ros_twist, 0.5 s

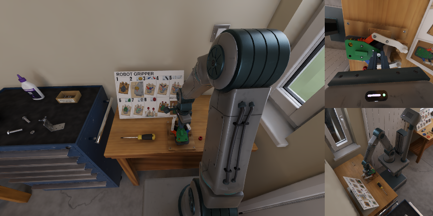R 431 21 79, 0 0 -100, 98 21 0, 9. Base. Camera 3 146 683, 68 -3 -73, -5 -100 0

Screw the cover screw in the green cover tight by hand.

twist: {linear: {x: 0.000, y: 0.000, z: 0.001}, angular: {x: 0.00, y: 0.00, z: -2.25}}
gripper: {position: 0.000}
cmd_vel: {linear: {x: 0.000, y: 0.000}, angular: {z: 0.000}}
